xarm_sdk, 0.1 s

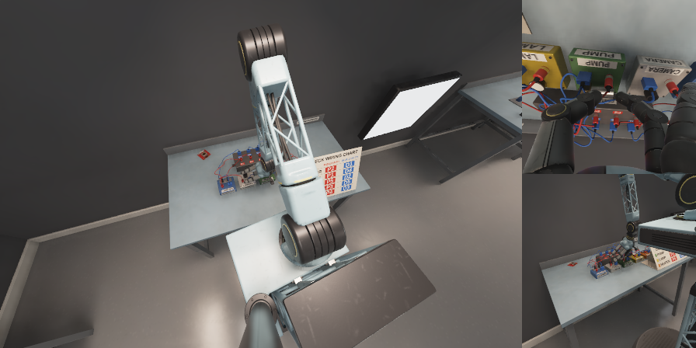R 554 -72 951, 41 -3 -91, 5 100 -1, 22, tips 0 -24 176, 30 121 160, 0 21 178, -30 125 157. Camera 3 176 1890, 49 -21 -85, -40 -92 0
arm.set_servo_cartesian([554.0, -72.4, 951.1, -179.6, 24.0, 177.2])
arm.set_gripper_position(123)
arm.move_thumb(0.0, -24.0, 175.5)
arm.move_index(30.3, 121.5, 159.9)
arm.move_middle(0.0, 21.4, 177.7)
arm.move_ring(-30.3, 124.6, 157.1)

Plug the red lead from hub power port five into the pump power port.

arm.set_servo_cartesian([553.9, -71.8, 951.3, -179.6, 24.0, 177.2])
arm.move_thumb(0.0, -24.1, 175.5)
arm.move_index(30.3, 125.5, 155.9)
arm.move_middle(0.0, 21.3, 177.8)
arm.move_ring(-30.3, 124.9, 157.0)
